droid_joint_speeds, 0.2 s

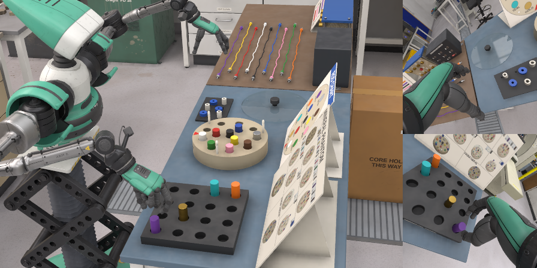R joints 96 101 -78 125 77 -66 32, 436 -400 100, 0 0 -100, 100 -8 0, 37, tips 14 21 124, 24 73 125, 7 73 125, -10 40 66, -21 39 60. L joints 100 100 -68 116 85 -78 25, 429 444 182, 0 0 -100, -99 -13 0, 96, tips 15 12 123, 21 -106 124, 4 -106 125, -13 -107 122, -28 -104 102. Torso joints 230. Base. Camera 849 -1540 1039, -20 83 -52, 98 20 -5

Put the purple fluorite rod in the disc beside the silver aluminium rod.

[-0.03, 0.04, -0.10, 0.02, -0.07, 0.11, 0.01, 0.62, 0.000, 0.000, 0.000, 0.000, 0.000, 0.000, 0.000, 0.000, 0.000, 0.000, 0.000, 0.000, 0.000, 0.000, 0.000, 0.00, 0.01, 0.00, 0.00, 0.00, 0.00, 0.00, 0.00, 0.000, 0.000, 0.000, 0.000, 0.000, 0.000, 0.000, 0.000, 0.000, 0.000, 0.000, 0.000, 0.000, 0.000, 0.000, 0.000, 0.000, 0.000, 0.00]
